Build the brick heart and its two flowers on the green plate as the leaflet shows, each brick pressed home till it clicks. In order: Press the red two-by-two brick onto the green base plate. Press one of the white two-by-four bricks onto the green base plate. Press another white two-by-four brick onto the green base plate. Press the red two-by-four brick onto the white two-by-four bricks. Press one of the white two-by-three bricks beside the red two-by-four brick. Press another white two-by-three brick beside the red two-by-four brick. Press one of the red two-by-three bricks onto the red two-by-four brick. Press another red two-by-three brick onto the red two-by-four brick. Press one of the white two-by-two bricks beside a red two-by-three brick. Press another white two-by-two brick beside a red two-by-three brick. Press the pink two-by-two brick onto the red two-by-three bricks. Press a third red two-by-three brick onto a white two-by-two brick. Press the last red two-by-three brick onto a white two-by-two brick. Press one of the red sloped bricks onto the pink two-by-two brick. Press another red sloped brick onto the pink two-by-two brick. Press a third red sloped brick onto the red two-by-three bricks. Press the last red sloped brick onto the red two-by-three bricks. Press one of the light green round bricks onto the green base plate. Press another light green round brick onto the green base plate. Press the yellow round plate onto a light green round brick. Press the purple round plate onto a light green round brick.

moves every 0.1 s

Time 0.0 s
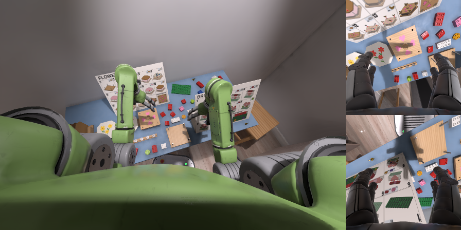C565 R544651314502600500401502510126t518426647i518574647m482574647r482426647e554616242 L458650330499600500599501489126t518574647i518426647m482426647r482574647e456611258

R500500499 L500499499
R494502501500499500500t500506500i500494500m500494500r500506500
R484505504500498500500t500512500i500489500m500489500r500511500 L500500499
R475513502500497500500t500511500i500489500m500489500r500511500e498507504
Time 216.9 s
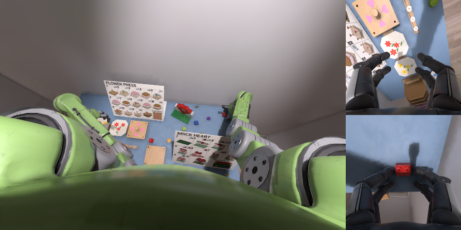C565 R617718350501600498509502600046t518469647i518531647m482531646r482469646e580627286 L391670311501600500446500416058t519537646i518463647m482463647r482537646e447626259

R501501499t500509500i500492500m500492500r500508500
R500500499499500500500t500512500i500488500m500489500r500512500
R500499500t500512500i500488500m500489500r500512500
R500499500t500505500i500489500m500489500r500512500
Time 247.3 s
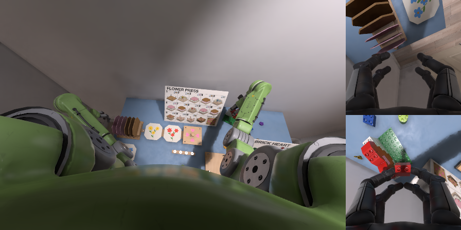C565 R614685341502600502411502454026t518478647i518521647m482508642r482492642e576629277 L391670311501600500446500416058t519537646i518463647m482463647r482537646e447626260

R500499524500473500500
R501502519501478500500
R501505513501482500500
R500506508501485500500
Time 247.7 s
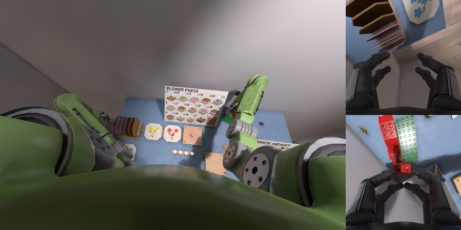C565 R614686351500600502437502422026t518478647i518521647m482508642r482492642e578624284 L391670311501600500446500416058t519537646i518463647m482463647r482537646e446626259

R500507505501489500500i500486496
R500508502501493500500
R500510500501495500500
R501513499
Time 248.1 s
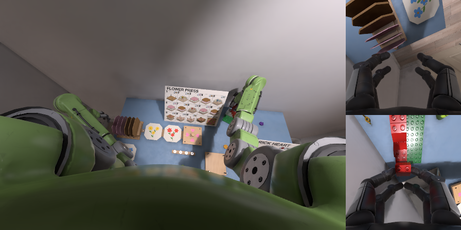C565 R615690352500600503448502415026t518479647i518521647m482508642r482492642e579624285 L391670311501600500446500416058t519537646i518463647m482463647r482537646e447626259

R501515498
R500510498
R500502499500500499500
R500499499
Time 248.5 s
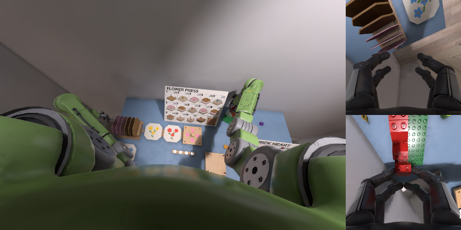C565 R615694352500600502448502415026t518479647i518521647m482508642r482492642e579624285 L391670311501600500446500416058t519537646i518463647m482463647r482537646e446626259

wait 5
R500499499
hold
hold
R504501499500499500500t500517493i500476491m500492496r500509496
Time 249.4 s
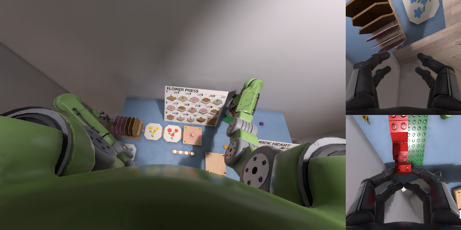C565 R615694352501600502448502414026t518479647i518521647m482508642r482493642e579624285 L391670311501600500446500416058t519537646i518463647m482463647r482537646e447626259

R507503499t500525488i500465483m500481489r500519489
R506504499t500527487i500463481m500480488r500520488
R504503499t500528487i500461480m500479488r500520488
R501502499m500480489
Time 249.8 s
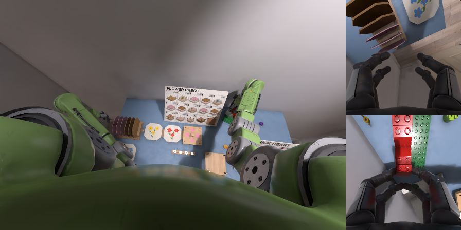C565 R617696352500600502449502414025t518481646i518521647m482505641r482495641e580624286 L391670311501600500446500416058t519537646i518463647m482463647r482537646e446626259

R500501499
R499501499
R499501499
hold
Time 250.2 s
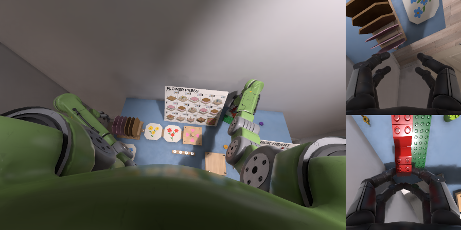C565 R617697352501600502449502414025t518481646i518521647m482505641r482495641e580624287 L391670311501600500446500416058t519537646i518463647m482463647r482537646e447626259

hold
R499501499
R499502499
R500504498
R500506498
R499508498
R499509498
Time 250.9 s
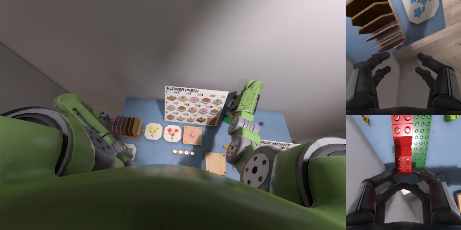C565 R618698353501600503449503414025t518481646i518522647m482505641r482495641e581624287 L391670311501600500446501416058t519537646i518463647m482463647r482537646e447626260

R499508498500499501500
R499506498
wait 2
R499505498t500514495i500478493m500490495r500511495
R499504498t500499500i500499500m500499500r500501500
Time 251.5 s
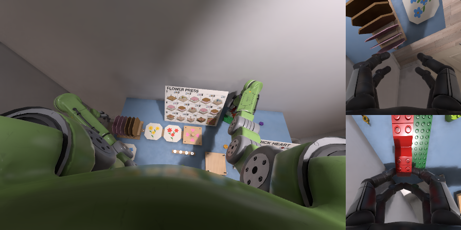C565 R618698353501600502449503414025t518481646i518522647m482505641r482495641e581623288 L391670311501600500446501416058t519537646i518463647m482463647r482537646e447626260

Ri500501500m500501500r500499500
R499503498t500499500i500501500m500501500r500499500
Rt500499500i500501500m500501500r500499500
R500497498t500498500i500502500m500502500r500498500
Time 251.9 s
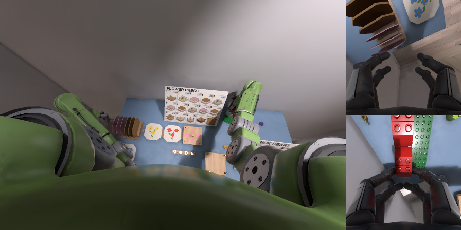C565 R617699352501600502450502414030t518478646i518524647m482508642r482493642e580624286 L391670311501600500446500416058t519537646i518463647m482463647r482537646e446626259

R499489498t500491500i500508499m500515502r500485502
R499481499t500485500i500512500m500523504r500477504
R498480499500501500500i500511500m500524504r500476504
R498484497500502500500t500494500m500516502r500484502
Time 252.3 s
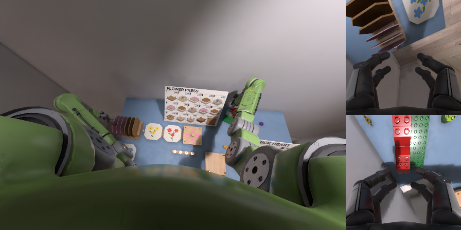C565 R617693352501600503449503414054t518464646i518534647m482528646r482473646e580624286 L391670311501600500446500416058t519537646i518463647m482463647r482537646e447626259

R496487494500504500500m500509501r500491501
R493489491500505500500
R487489485500507500500
R481489479500509501500
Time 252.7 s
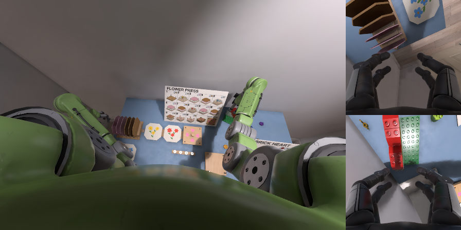C565 R613688348501600503442503418058t518463646i518537647m482536647r482464647e576627281 L391670311501600500446500416058t519537646i518463647m482463647r482537646e446626259

R474491469499513501500r500499500
R468494462499516501500
R462501458499518501500
R461508458499518501500
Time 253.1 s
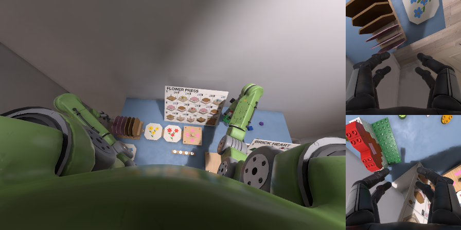C565 R600685334501600503425503433058t518463646i518537647m482536647r482463647e567634265 L391670311501600500446500416058t519537646i518463647m482463647r482537646e447626260

R466517462499517501500
R473524469499516501500
R483526480499513501500
R490523490500509501500
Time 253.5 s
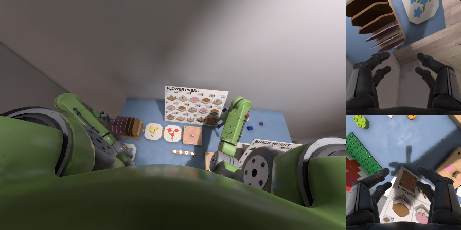C565 R588694321501600502412502453058t518463646i518537647m482536647r482463647e559639251 L391670311501600500446500416058t519537646i518463647m482463647r482537646e447626260

R496513496
R499504498500501500500
hold
hold
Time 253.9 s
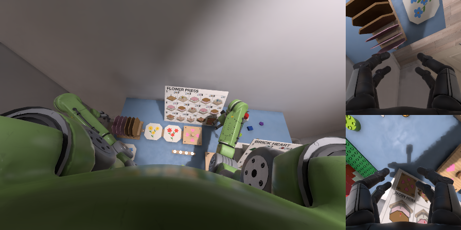C565 R587698320501600502410502456058t518463646i518537647m482536647r482463647e558640249 L391670311501600500446500416058t519537646i518463647m482463647r482537646e447626260

hold
B494500500
B484500500
B472500500
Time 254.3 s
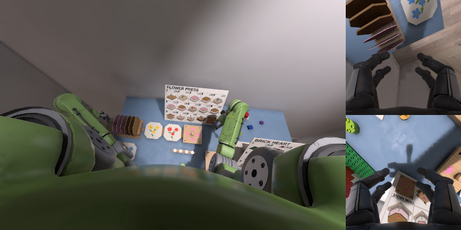C566 R586698319501600502410502456058t518463646i518537647m482536647r482463647e558640248 L391670310501600499446500416058t519537646i518463647m482463647r482537646e447626258

B461500500
B452500500
B445500499
B440500499
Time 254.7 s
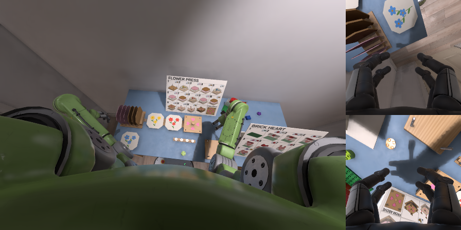C565 R587698320501600502410502456058t518463646i518537647m482536647r482463647e558640252 L391669310501600500446501416058t519537646i518463647m482463647r482537646e447626263

B437500500
B437500500
B438501500
B442501500
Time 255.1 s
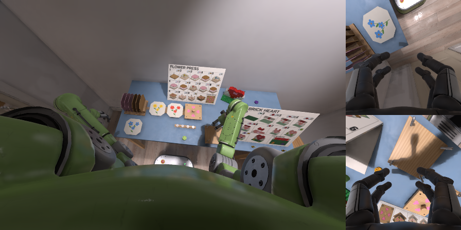C565 R587698320501600502410502456058t518463646i518537647m482536647r482463647e558640253 L391670311501600500446500416058t519537646i518463647m482463647r482537646e447626263

B448500500
B456500500
B466500500
B477500500
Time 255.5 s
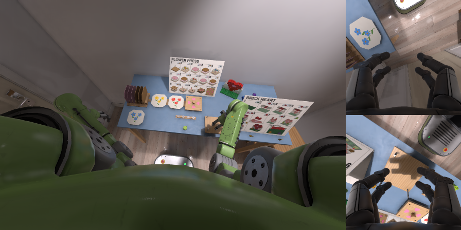C565 R587697321501600503410502456058t518463646i518537647m482536647r482463647e558640253 L391669312501600501446501416058t519537646i518463647m482463647r482537646e447626263

B488500500
B497503500
B500511500
B501521499
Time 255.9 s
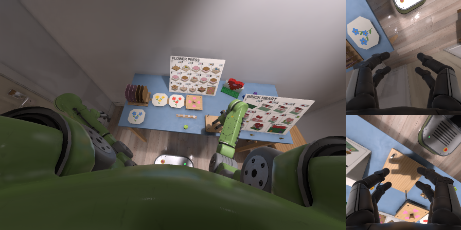C565 R586698321501600502410502456058t518463646i518537647m482536647r482463647e556640250 L391669311500600500446500416058t519537646i518463647m482463647r482537646e445626260

B500532499
B500540500
B500548500
B500553500
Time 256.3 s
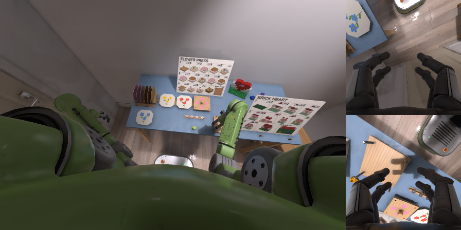C565 R586698320501600502410502456058t518463646i518537647m482536647r482463647e560640249 L391670311501600500446501416058t519537646i518463647m482463647r482537646e449626260

B500557500
B500557500
B500557500
B500554500
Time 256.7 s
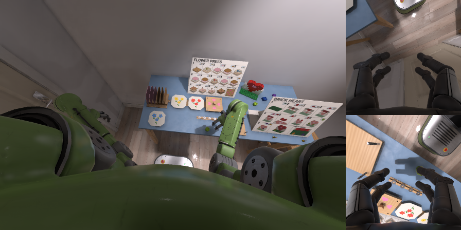C565 R587698320501600502410502456058t518463646i518537647m482536647r482463647e561640249 L392670311501600500446500416058t519537646i518463647m482463647r482537646e450626259

B500550500
B500544500
B500536500
B500527500
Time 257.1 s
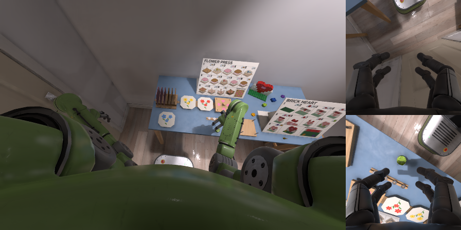C565 R588697320502600502410502456058t518463646i518537647m482536647r482463647e561640249 L392670311501600500446501416058t519537646i518463647m482463647r482537646e450626260

B500516500
hold
hold
hold
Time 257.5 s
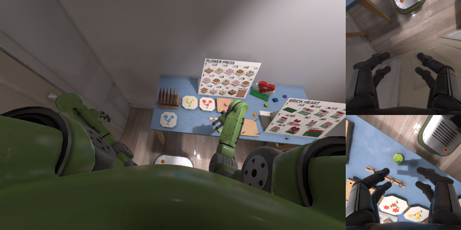C565 R587698320501600502410502456058t518463646i518537647m482536647r482463647e558640249 L392669311501600500446500416058t519537646i518463647m482463647r482537646e447626259

hold
hold
hold
hold
